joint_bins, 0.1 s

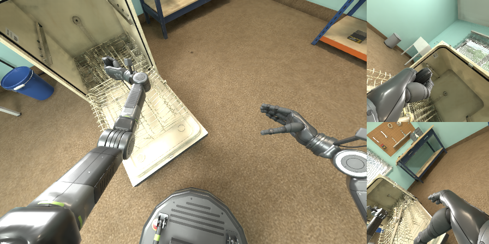R joints 24 44 -4 113 92 -36 37, 561 -191 375, 11 97 -24, 98 -14 -15, 96, tips 15 -12 123, 21 106 124, 4 106 125, -13 107 122, -28 104 102. L joints 72 14 -9 46 99 66 4, 788 517 413, 84 54 6, 54 -84 -9, 0, tips 36 -73 96, 22 -41 67, 7 -38 66, -9 -37 59, -20 -30 63. Torso joints 6. Camera 328 18 801, 39 17 -91, 18 -98 -11

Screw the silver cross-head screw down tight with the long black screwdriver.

128 128 128 128 128 128 128 255 128 128 128 128 128 128 128 128 128 128 128 128 128 128 128 131 127 128 121 126 131 132 0 128 128 128 128 128 128 128 128 128 128 128 128 128 128 128 128
